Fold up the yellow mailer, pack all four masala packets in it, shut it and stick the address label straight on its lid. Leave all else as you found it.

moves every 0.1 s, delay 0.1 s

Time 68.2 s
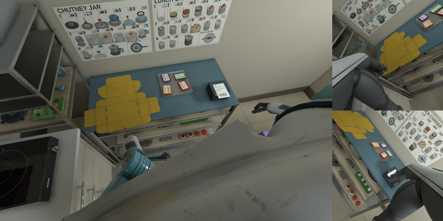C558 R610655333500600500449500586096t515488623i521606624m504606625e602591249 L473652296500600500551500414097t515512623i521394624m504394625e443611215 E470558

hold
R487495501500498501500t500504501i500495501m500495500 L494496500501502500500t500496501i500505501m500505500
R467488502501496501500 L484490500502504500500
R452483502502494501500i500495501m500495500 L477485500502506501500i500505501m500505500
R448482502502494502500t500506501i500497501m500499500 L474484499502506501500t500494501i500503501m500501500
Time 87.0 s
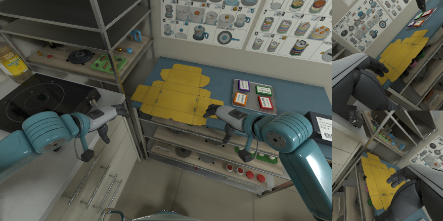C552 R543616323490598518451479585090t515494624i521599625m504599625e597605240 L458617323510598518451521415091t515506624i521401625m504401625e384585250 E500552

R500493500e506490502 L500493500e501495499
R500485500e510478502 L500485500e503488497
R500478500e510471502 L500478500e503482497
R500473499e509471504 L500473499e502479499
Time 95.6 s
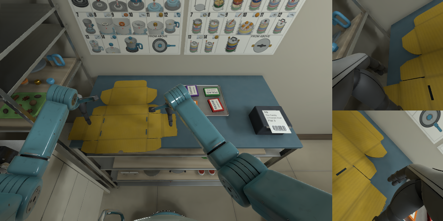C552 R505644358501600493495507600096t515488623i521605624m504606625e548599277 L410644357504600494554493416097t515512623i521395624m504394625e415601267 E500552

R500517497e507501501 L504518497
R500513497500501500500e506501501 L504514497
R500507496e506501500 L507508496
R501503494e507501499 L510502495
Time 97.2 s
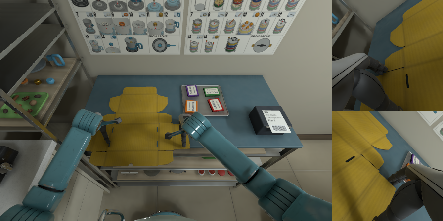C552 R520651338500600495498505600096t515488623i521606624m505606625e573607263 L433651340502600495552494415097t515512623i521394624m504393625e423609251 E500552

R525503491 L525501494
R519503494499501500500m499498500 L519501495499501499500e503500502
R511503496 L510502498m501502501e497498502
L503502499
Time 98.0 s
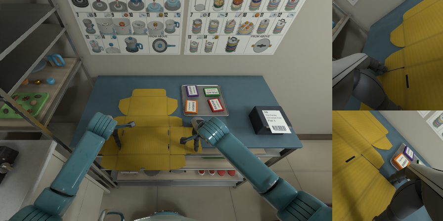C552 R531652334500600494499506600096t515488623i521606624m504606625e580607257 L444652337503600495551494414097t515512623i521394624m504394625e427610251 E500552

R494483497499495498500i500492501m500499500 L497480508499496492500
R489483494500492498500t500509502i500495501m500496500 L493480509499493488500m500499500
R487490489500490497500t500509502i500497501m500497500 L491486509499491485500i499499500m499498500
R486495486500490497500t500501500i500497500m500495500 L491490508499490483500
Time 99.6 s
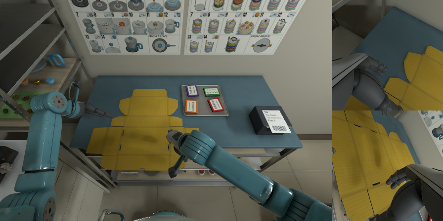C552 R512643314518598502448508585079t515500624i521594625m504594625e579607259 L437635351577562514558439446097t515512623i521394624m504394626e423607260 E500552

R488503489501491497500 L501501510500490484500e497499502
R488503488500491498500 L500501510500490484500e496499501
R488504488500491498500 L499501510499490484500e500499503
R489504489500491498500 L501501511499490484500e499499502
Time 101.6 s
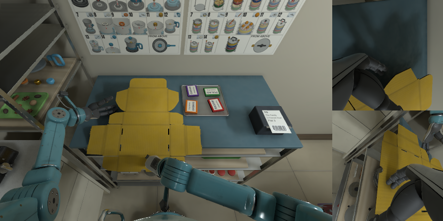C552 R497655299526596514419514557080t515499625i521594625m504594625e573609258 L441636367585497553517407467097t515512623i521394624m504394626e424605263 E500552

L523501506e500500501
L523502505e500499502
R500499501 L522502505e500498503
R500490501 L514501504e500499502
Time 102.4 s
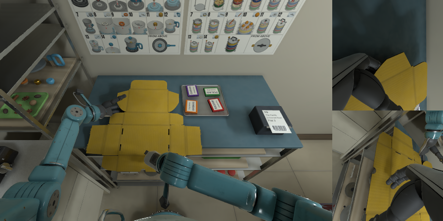C552 R496647302525595517418512555080t515499625i521594625m504595625e573608260 L453637370585497553517407467097t515512623i521394624m504394626e424605265 E500552

R488495535513491500500
R486497539515490501500e498491519
R486498539515490501500e498490519
R487502539513491501500
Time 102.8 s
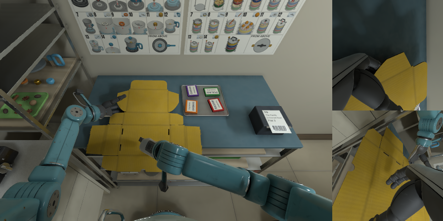C552 R490645318522590537411502546080t515499625i521594625m504595625e571605268 L453637370585497553517407467097t515512623i521394624m504394626e424605264 E500552

R490506537511492501500
R494512528507495501500
R498517518
R500517508
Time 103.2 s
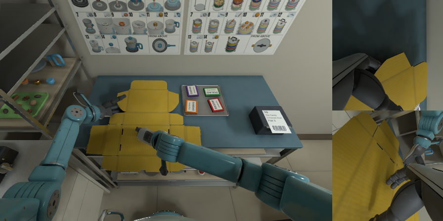C552 R487649332517585551407496537080t515499625i521594625m504595625e569602273 L453637370585497553517407467097t515512623i521394624m504394626e424605264 E500552

R501514502
R501511500
Li501502501
Ri502502500
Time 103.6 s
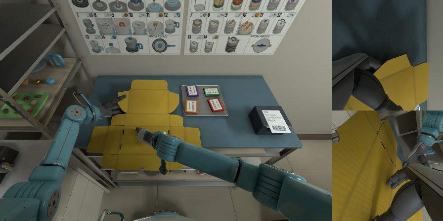C552 R486652333516584551407495537080t513498624i519593625m504595625e567602273 L453637371585497553517407467097t515512623i521393624m504394626e424605265 E500552

Li501503501
Rt503502500i503503500 L500498500501501500500
L501491497504506500500
Rt504502500 L502485494507512501500
Ri504503500 L500485490510515501500
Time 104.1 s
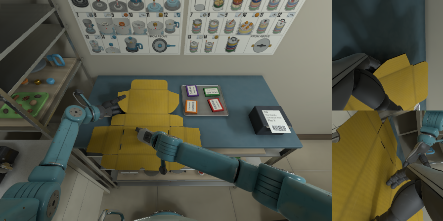C552 R486651333516584551407495537080t513498624i520593625m504595625e567603273 L453636370587495550515408465097t515512623i521394624m504394626e424605265 E500552

Rt504502501 L498488486511515500500i500503501
Rt504503501 L498490484512513499500m500501500
Ri504504500 L499492483513512500500i500503501m500502500
L500493483515510503500
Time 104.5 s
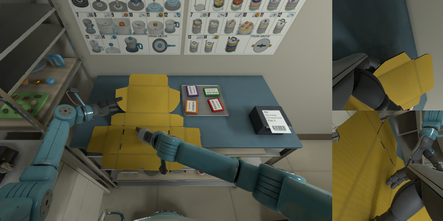C552 R486651333516584551407495537081t514498624i521593625m504595625e567602273 L453630363595489530507415448097t515512623i521394624m504392625e420604264 E500552

L501493483516508505500m499503500
Rt504504501 L501494482516507505500m499504500
L501495482516506505500
L501497482516506505500
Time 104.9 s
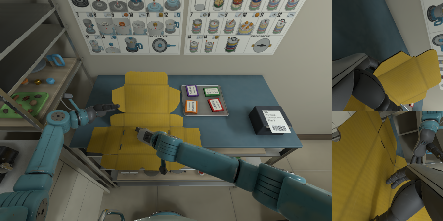C552 R486652333517584551407495537081t514498624i522595626m504595625e567602273 L453627356598490516504429429097t515512623i521395624m505392625e419606259 E500552

Rt505504501i502501500 L500498481516506505500i500502500
Ri501501500 L500498481516506506500
L500498482515507507500i500502501
L499499482515507507500i500503501m499503501
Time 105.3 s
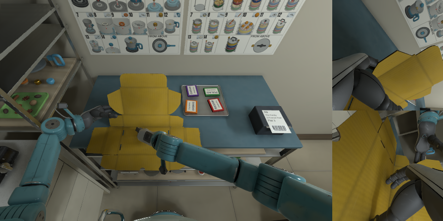C552 R486652333516584551407495537081t514499624i522595626m504595625e567602273 L453626347600496506503449414097t515512623i521396624m504393625e419608252 E500552

Rt504503501i500501500m500499500 L498501482516506506500i500505501
Rt502507501i499496500m500497500 L498502483515506507500i500505501
Rt502513501i499493501m500496500 L498503485514506508500i500504501
Rt502519501i499489501m500494500 L497503489513507510500i499504501
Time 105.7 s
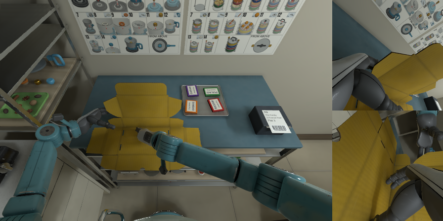C552 R486652333516584551407496537081t514499625i522595626m504594625e567602273 L452626339600507497499470405097t515512623i521399625m504395625e418609248 E500552

Rt503517501m500496500 L498503491512507512500i499504501m500501500
Rt503508500i500493500m500499500 L498503492511507513500i499504501
Rt504500500i501497500m500502500 L498504492511507512500i500505501m500499500
Rt504497500i501500500m500503500 L497505492511507512500i500505501m500498500
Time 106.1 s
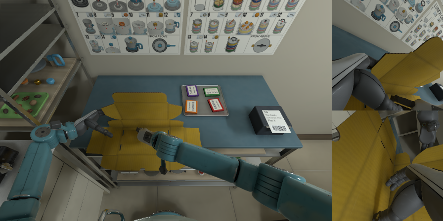C552 R486652333516584551407495537064t512510625i520590626m504589625e567602273 L451628335596524490493487401097t515512623i521401626m504396626e416608246 E500552

Rt504495500i501501500m500503500 L498505494509506511500i500505501
Rt504494500i501502500 L500502499501501503500
Rt504493500m500502500 L501499504493496493500i499504501
Ri501503500 L502497507489494488500i499504501
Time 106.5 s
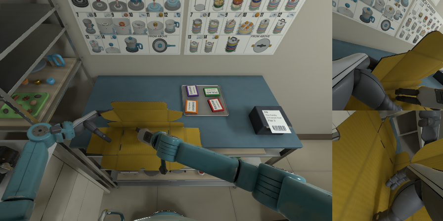C552 R486652333516584551407495537066t512509625i520589626m504592625e567602273 L450630332592538487487497401097t515512623i521403626m504394626e414608245 E500552

Rt504493500 L503496508489494488500
Rm500501500 L502497508489494488500
Ri501503500 L502497509489493488500i500502500
L502497511488493489500i500501500
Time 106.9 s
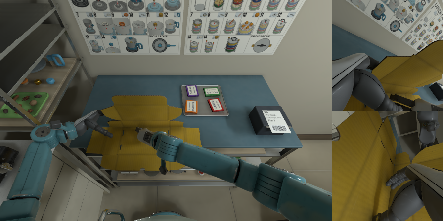C552 R486652333516584551407495537072t511505625i520590626m504593625e567602273 L451628335598519491494483402097t515512623i520405627m504394626e417609246 E500552

L502498513487494490500
L502499515486494492500
Rt504496500 L502500517485494494500i500501500
L502500518485494494500i500499500
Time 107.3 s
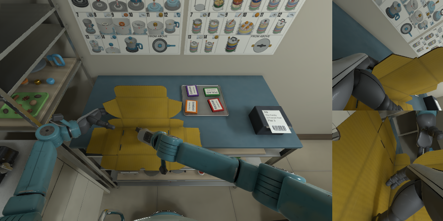C552 R486652333516584551407495537073t511505625i520591626m504594625e567602273 L452626341600503498499465406097t515512623i521405627m504394626e418609249 E500552

L501501518485494494500i500499500
L501502519484494494500
L501503518484494494500
L501504518484494494500
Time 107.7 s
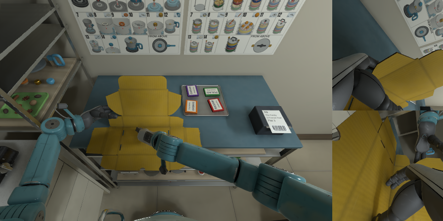C552 R486652333516584551407495537073t511504625i520591626m504594625e567602273 L453626349600495507503445417097t515512623i521404627m504394626e419607254 E500552

L501504518484494495500
L501505517484494496500i500499500
L501505515485495496500
L500503510491497497500
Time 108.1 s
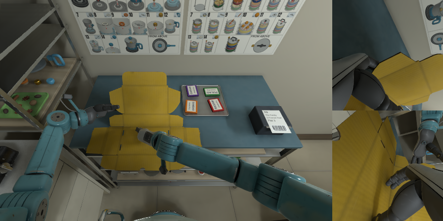C552 R486652333516584551407495537073t511504625i520591626m504594625e567602273 L453627357598489517504426432097t515512623i521404627m504394626e419605260 E500552

Li500495499
Li501493498
Li501493498
Li500495499
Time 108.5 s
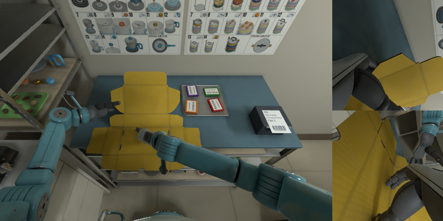C552 R486652333516584551407495537073t511504625i520591626m504594625e567602273 L453628359597488521503421439097t515512623i521398625m504394626e419604262 E500552

Li500495498
L500501501i500497499
Li500499500
L500501501i500501501
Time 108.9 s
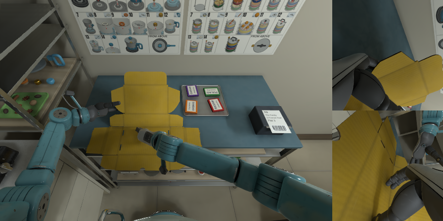C552 R486652333516584551407495537073t511504625i520591626m504594625e567602273 L453628359597488521503421439097t515512623i521393624m504394626e419604262 E500552

hold
hold
hold
R509493500
R515482500
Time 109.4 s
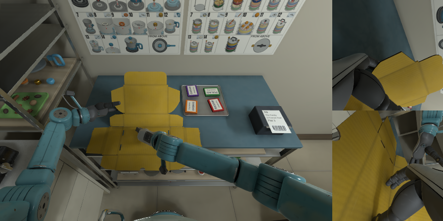C552 R486652333516584551407495537073t511504625i520591626m504594625e567602273 L453628359597488521503421438097t515512623i521394624m504394626e419604263 E500552

R518481501497504504500t502497499i501502499m500501500
R521490500494509507500
R522496500493513508500
R521498500492515509500t500499500
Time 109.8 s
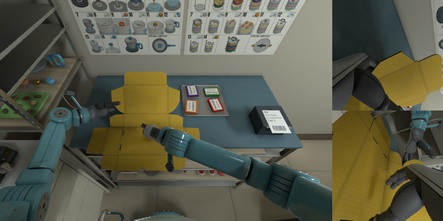C552 R493646333515587546410493543079t515500624i521594625m504594625e574602273 L453628359597488521503421438097t515512623i521394624m504394626e419604262 E500552

R522500500492515509500
R522499500492514509500
R522499500492514509500
R522500500492515509500e513501491
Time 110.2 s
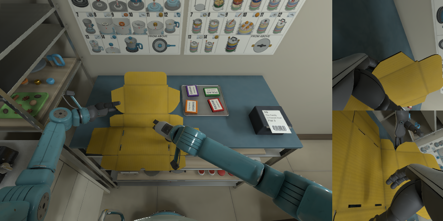C552 R502645333511594533423488562080t515499624i521595625m504594625e580603268 L453628359597488521503421439097t515512623i521394624m504394626e419604262 E500552

R523500500492515509500
R523499500492514509500
R523499501492514509500
R523499500492515509500
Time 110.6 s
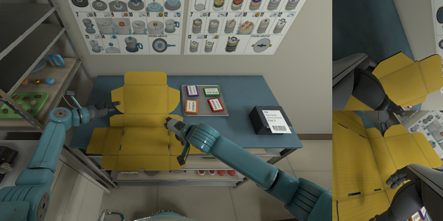C552 R512645332504598519440487579080t515499624i521595625m504594625e585604263 L453628359597488521503421439097t515512623i521394624m504394626e419604262 E500552

R523499500492515509500
R523500500492514509500
R522500500492514509500
R522500500492514509500
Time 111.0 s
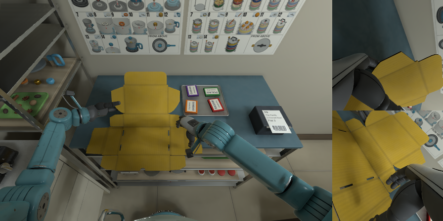C552 R521645332493599507460490591080t515499624i521595625m504594625e590604258 L453628359597488521503421439097t515512623i521394624m504394626e419604262 E500552

R521504500493514509500
R519508500494512507500
R512515500496507504500
R504520500
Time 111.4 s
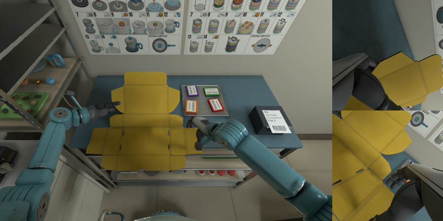C552 R529646332481598499479497598080t515499624i521595625m504594625e593604254 L453628359597488521503421439097t515512623i521394624m504394626e419604262 E500552

R500520500
R499515499
R500513498
hold
